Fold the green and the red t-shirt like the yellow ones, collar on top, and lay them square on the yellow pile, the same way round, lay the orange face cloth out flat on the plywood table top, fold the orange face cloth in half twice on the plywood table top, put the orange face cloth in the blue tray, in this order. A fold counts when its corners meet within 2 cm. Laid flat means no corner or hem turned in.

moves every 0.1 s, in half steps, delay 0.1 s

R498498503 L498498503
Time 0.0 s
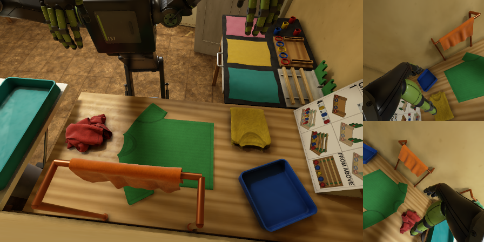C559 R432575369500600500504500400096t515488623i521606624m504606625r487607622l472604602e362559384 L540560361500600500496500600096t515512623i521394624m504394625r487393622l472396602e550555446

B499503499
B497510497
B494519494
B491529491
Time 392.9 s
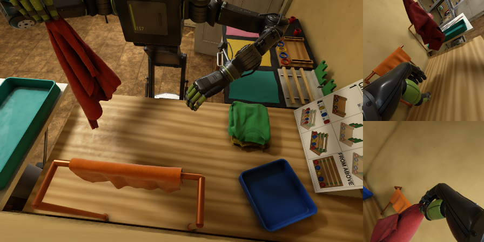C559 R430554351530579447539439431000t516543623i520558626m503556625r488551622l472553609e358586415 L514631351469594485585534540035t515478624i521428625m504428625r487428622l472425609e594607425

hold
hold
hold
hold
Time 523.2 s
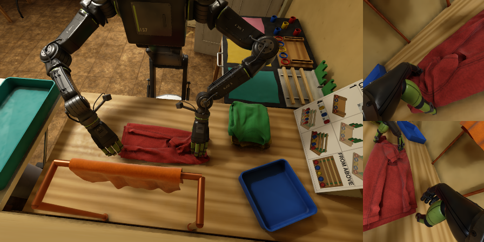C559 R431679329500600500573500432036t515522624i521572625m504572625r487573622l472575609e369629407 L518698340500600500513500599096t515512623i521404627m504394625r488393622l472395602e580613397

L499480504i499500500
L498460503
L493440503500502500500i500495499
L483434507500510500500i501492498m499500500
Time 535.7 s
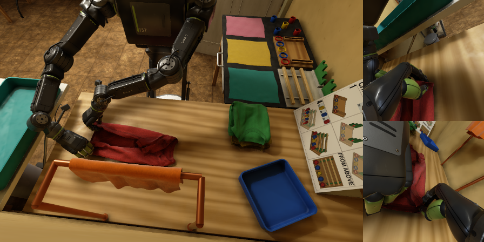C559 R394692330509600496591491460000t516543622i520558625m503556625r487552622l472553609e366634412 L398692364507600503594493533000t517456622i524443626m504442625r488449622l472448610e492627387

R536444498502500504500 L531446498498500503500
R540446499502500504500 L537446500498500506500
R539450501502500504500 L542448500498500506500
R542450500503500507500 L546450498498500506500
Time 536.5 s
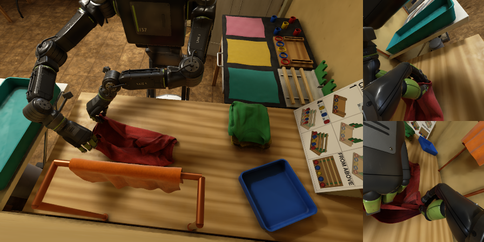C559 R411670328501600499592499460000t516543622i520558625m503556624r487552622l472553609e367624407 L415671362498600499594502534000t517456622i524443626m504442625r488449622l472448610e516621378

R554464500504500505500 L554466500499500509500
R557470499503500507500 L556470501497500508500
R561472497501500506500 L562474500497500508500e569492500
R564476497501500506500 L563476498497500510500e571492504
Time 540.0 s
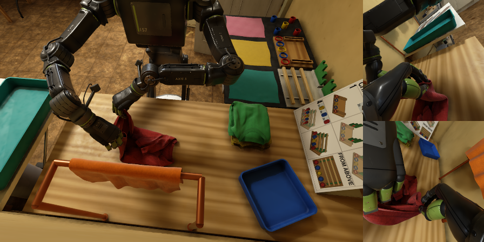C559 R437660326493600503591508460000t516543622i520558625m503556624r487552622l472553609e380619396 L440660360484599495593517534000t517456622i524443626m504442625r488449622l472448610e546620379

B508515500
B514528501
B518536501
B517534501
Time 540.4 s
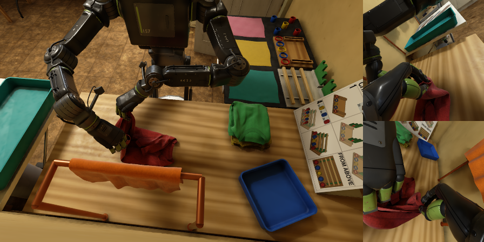C559 R447660320493600503592507460000t516543622i520558625m503556624r487552622l472553609e391619389 L450660354484599495593517534000t517456622i524443626m504442625r488449622l472448610e557620374

R503496502499500502500 B513524501
hold
hold
hold
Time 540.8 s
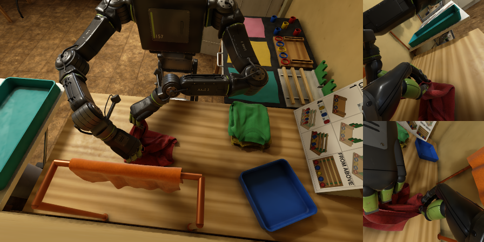C559 R454660315492600503592508461000t516543622i520558625m503556624r487552622l472553609e395619386 L457660350484599495592517534000t517456622i524443626m504442625r488449622l472448610e562619369

R498498503
hold
hold
hold
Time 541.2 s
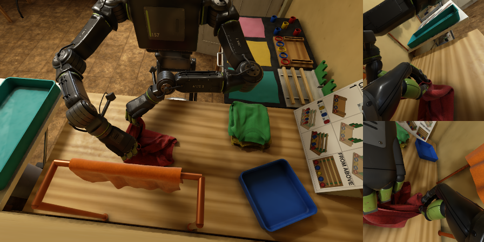C559 R453660316493600503592508461000t516543622i520558625m503556624r487552622l472553609e396619386 L456660350484599495592517534000t517456622i524443626m504442625r488449622l472448610e562620370

hold
hold
hold
hold
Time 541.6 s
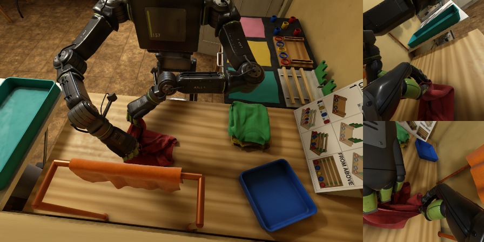C559 R453660316493600503592508461000t516543622i520558625m503556624r487552622l472553609e396619386 L456660350484599495593517534000t517456622i524443626m504442625r488449622l472448610e562620370

hold
hold
R510504503 L510506503498500503500
R519512501500502503500 L519514504497500508500
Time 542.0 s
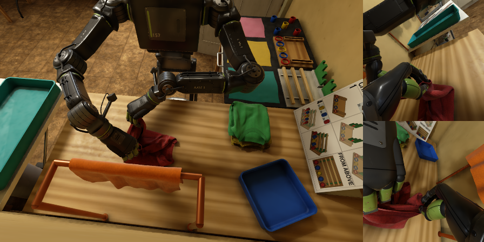C559 R453660316493600503592508461000t516543622i520558625m503556624r487552622l472553609e396619386 L457661350483598494592518534000t517456622i524443626m504442625r488449622l472448610e563620370

R529522501502502504500 L531522505496500509500
R537526500504502505500 L538526505495502511500
R539530501503502507500 L542530503495502511500
R538530502503502507500 L540530502495500511500
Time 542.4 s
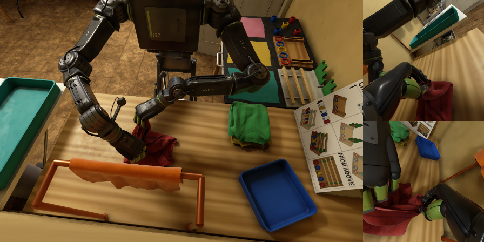C559 R460666315489599505590512459000t516543622i520558625m503556624r487552622l472553609e402621383 L464666350476597491591526532000t517456622i524443626m504442625r488449622l472448610e573626375

R538532502503500507500 L538532502496500509500
R537530500503500507500 L536532501497500508500
R536530498503500507500 L536532498498500506500
R536530498503500507500 L534532497498500506500
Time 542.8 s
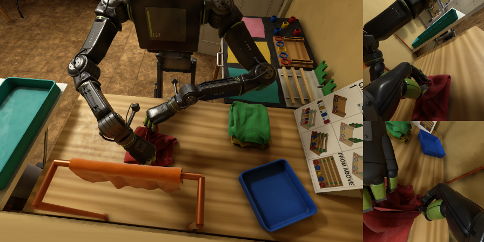C559 R468673315484598508590518459000t516543622i520558625m503556624r487552622l472553609e411623381 L472673350470595489589532532000t517456622i524443626m504442625r488449622l472448610e581630382

R534532500501500508500 L533536499498500506500
R532534500501500508500 L532538500499500504500
R529536501503500507500 L529538501499500504500
R524536500503500507500 L524538500498500506500
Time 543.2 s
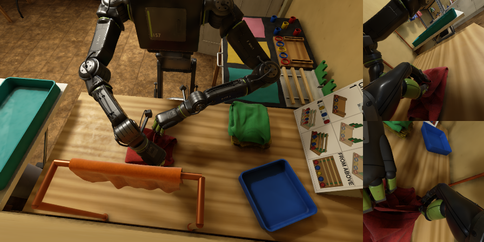C559 R475681314478597510588524460000t516543622i520558625m503556624r487552622l472553609e421624379 L479682349466593488588536531000t517456622i524443626m504442625r488449622l472448610e587631386

R519530501501500506500 L519532501
R514520500499500504500 L512522501499500502500
R504510501500500503500 L504510501
hold
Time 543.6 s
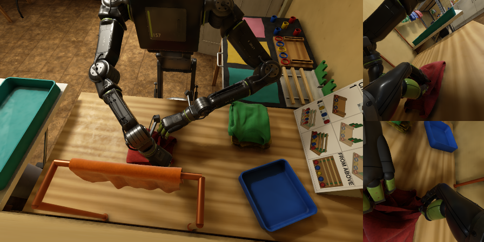C559 R479687314475596512587528460000t516543622i520558625m503556624r487552622l472553609e428625378 L482687349464592487587539531000t517456622i524443626m504442626r488449622l472448610e588632388

L498498503
hold
hold
hold
L495498504
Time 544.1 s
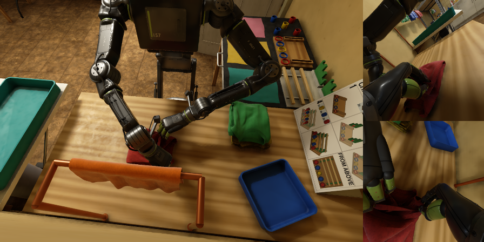C559 R478687314475596512587528460000t516543622i520558625m503556624r487552622l472553609e428625378 L482687349464592487587539531000t517456622i524443626m504442626r488449622l472448610e588632388

hold
hold
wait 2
R499498502
R502502504 L500500503499500502500
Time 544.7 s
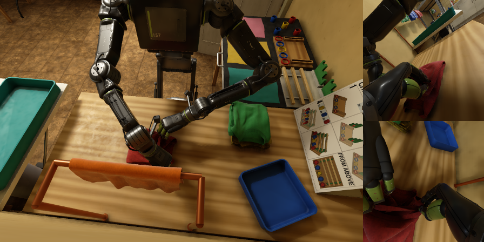C559 R478687314475596512587528460000t516543622i520558625m503556624r487552622l472553609e428625378 L482687349464592487587538531000t517456622i524443626m504442626r488449622l472448610e588632388

R507508505 L505506503
R510516507 L511512505499500502500
R511518508 L514514505499500502500
R510514507500498503500e520498500 L511512505499500502500
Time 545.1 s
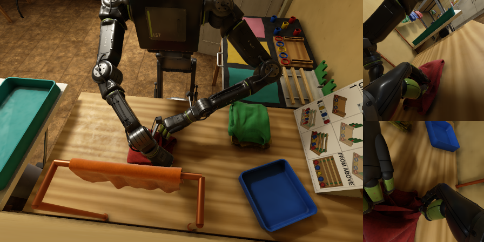C559 R481690314475596512587528460000t516543622i520558625m503556624r487552622l472553609e431627379 L484690349462592486586540531000t517456622i524443626m504442626r488449622l472448610e590632389

R507510505e520492497 L507508505499500502500
R503502502500500500500 L502504504
hold
L498498503
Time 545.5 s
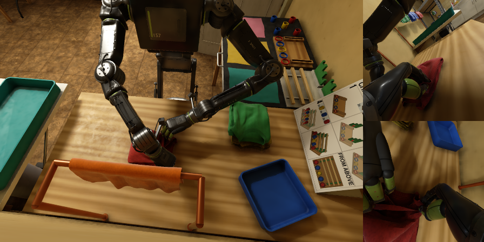C559 R482692314474596512587529461000t516543622i520558625m503556624r487552622l472553609e433626378 L485691349462591486586541531000t517456622i524443626m504442626r488449622l472448610e590632389

hold
R498498503
Rm501493497 Lt502478489
R497498505t502515493i501488495m501496498r500502500l500503500 Lt501486494i496513495m501506497r499497500l500497500
Rt500498500i501499499m501504500r500508500l500506500 L496498502t499503500i497501498m500499499r500493500l500493500
R497498505t499485502i501509500m501511501r500512500l500514500 Lt499517502i498491499m500491499r500482501l500484500
